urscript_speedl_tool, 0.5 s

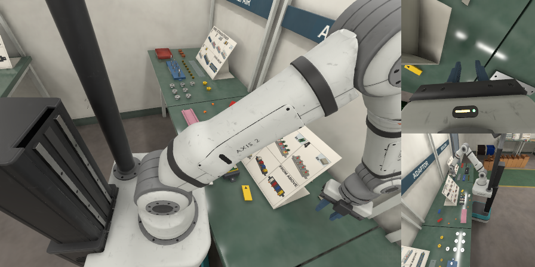R 454 567 238, -1 100 1, 76 1 -65, 34. Base. Camera 1480, 5 70 71, 100 -7 0

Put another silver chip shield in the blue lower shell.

speedl(in_tool([0.234, 0.005, 0.066, 0.00, 0.00, -0.34]), a=5)
rq_move(177)
set_base([0.000, 0.000, 0.000])
